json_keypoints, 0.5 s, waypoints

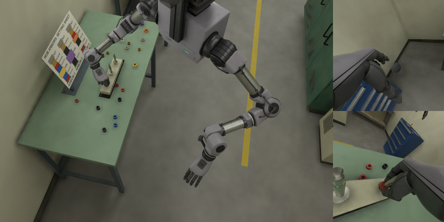R 289 -434 80, 0 0 -100, 14 99 0, 15, tips 15 28 124, 22 63 126, 5 55 125, -12 43 56, -28 40 51. L 408 432 305, 0 0 -100, -100 0 0, 96, tips 15 12 123, 26 -105 124, 5 -106 125, -16 -106 122, -40 -102 103. Base. Camera 854 604 1677, -38 -32 -87, -69 73 3
{"right": {"points": [288.6, -434.1, 200.2, 286.1, -451.6, 80.2, 291.0, -416.6, 80.2], "thumb": [15.1, 28.4, 124.5], "index": [21.8, 62.5, 125.7], "middle": [5.0, 55.0, 124.5], "ring": [-11.8, 42.9, 55.8], "little": [-27.7, 40.2, 50.9]}, "left": {"points": [407.8, 432.2, 425.0, 349.9, 432.3, 304.9, 465.9, 432.3, 305.0], "thumb": [15.0, 12.0, 123.1], "index": [25.9, -105.4, 124.4], "middle": [5.0, -106.2, 125.3], "ring": [-16.1, -106.3, 121.7], "little": [-39.7, -102.0, 103.2]}, "base": [0.0, 0.0, 0.000]}

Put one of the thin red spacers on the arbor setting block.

{"right": {"points": [288.2, -434.7, 201.0, 285.6, -453.9, 81.0, 290.7, -415.7, 81.0], "thumb": [15.2, 26.3, 124.6], "index": [21.8, 63.7, 125.7], "middle": [5.0, 56.0, 124.5], "ring": [-11.6, 42.3, 56.3], "little": [-27.4, 39.6, 50.7]}, "left": {"points": [407.8, 432.0, 425.0, 349.9, 432.0, 304.9, 465.9, 432.0, 305.0]}}
